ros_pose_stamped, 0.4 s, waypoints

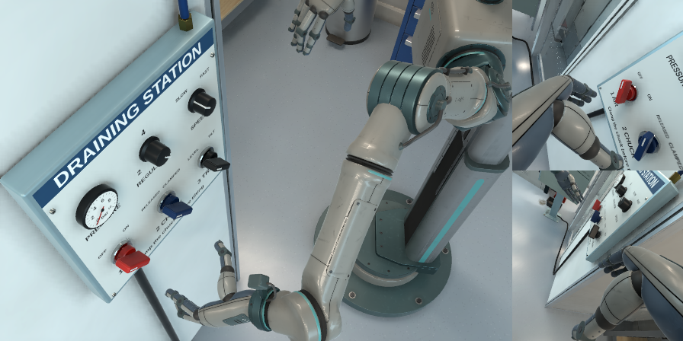R 352 101 213, 0 0 -100, 72 69 0, 93, tips 15 -10 122, 21 103 119, 4 105 123, -13 105 119, -28 101 98. L 535 569 97, 59 -76 -28, -63 -64 43, 93, tips 15 10 122, 21 -103 119, 4 -105 123, -13 -106 119, -28 -102 98. Camera 398 856 864, 7 -55 -84, -99 -12 0
right_pose: {position: {x: 0.3517, y: 0.1011, z: 0.2128}, orientation: {x: -0.392, y: -0.920, z: 0.000, w: 0.000}}
right_gripper: {position: 0.0931}
right_thumb: {thumb_x: 0.0148, thumb_y: -0.0097, thumb_z: 0.1220}
right_index: {index_x: 0.0213, index_y: 0.1034, index_z: 0.1191}
right_middle: {middle_x: 0.0039, middle_y: 0.1049, middle_z: 0.1229}
right_ring: {ring_x: -0.0126, ring_y: 0.1054, ring_z: 0.1195}
right_little: {little_x: -0.0284, little_y: 0.1015, little_z: 0.0984}
left_pose: {position: {x: 0.5346, y: 0.5694, z: 0.0975}, orientation: {x: 0.779, y: -0.178, z: 0.463, w: 0.384}}
left_gripper: {position: 0.0931}
left_thumb: {thumb_x: 0.0150, thumb_y: 0.0098, thumb_z: 0.1220}
left_index: {index_x: 0.0213, index_y: -0.1035, index_z: 0.1190}
left_middle: {middle_x: 0.0040, middle_y: -0.1050, middle_z: 0.1229}
left_ring: {ring_x: -0.0125, ring_y: -0.1056, ring_z: 0.1194}
left_little: {little_x: -0.0283, little_y: -0.1016, little_z: 0.0984}

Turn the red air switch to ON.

right_pose: {position: {x: 0.3517, y: 0.1010, z: 0.2127}, orientation: {x: -0.392, y: -0.920, z: 0.000, w: 0.001}}
left_pose: {position: {x: 0.5836, y: 0.5857, z: 0.0983}, orientation: {x: 0.689, y: 0.000, z: 0.559, w: 0.462}}
left_index: {index_x: 0.0213, index_y: -0.1034, index_z: 0.1191}
left_middle: {middle_x: 0.0039, middle_y: -0.1049, middle_z: 0.1229}
